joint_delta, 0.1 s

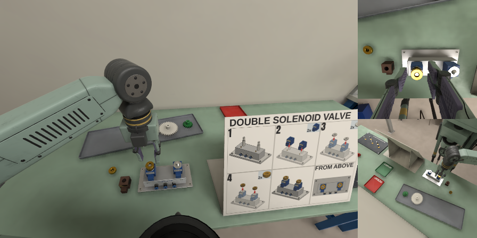R joints -95 106 54 134 52 102 -54, 478 98 128, 0 -1 -100, 10 -99 1, 40. Torso joints 556. Base. Camera 241 1 475, 77 1 -64, 1 -100 0

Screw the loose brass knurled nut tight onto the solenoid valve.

R427508534465531497617500 T501 B500500500
